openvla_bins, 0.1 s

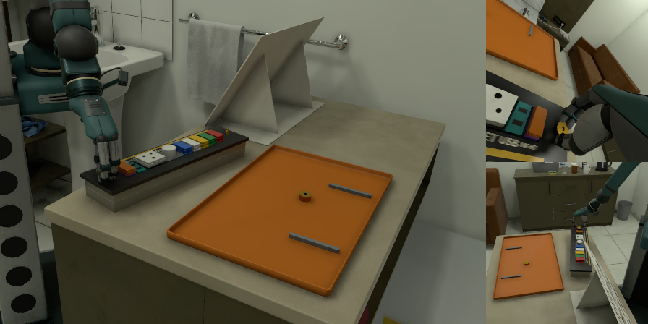R -255 17 892, -7 91 40, 48 38 -79, 15, tips 11 32 124, 23 62 125, 6 62 125. Base. Camera 475, 6 -90 -43

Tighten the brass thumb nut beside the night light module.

128 128 128 128 128 128 2 128 128 128 128 128 128 128 128 128 128 128 128
